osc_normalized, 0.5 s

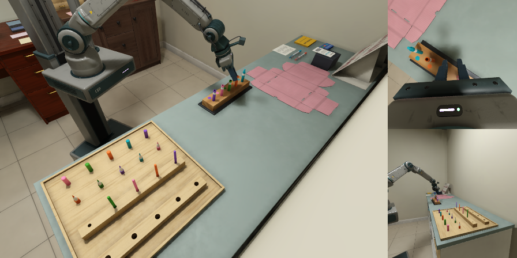R 744 242 144, 47 18 -86, 35 -94 0, 22. Camera 942 -565 657, -30 61 -73, 89 46 2

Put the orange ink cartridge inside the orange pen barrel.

[-0.088, -0.747, -0.010, -0.009, 0.042, -0.307, 0.60]
